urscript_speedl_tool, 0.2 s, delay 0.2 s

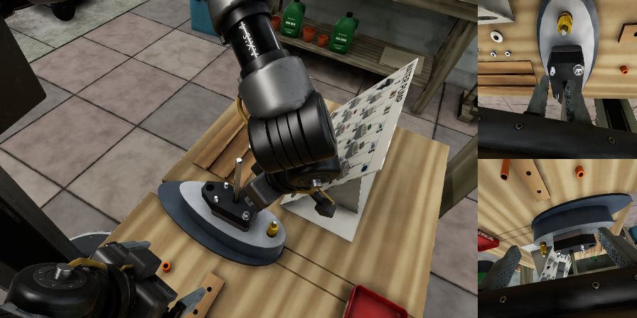R -85 476 158, 35 81 47, -80 0 60, 110. L 61 498 314, -24 93 26, -74 0 -68, 23. Base. Camera 1468, 4 77 63, 100 -5 0

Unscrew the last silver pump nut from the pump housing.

speedl(in_tool([0.000, 0.000, 0.000, 0.00, 0.00, 0.00]), a=5) # right
rq_move(0) # right
speedl(in_tool([0.013, 0.026, -0.005, 0.30, -0.10, 0.65]), a=5) # left
rq_move(201) # left
set_base([0.000, 0.000, 0.00])
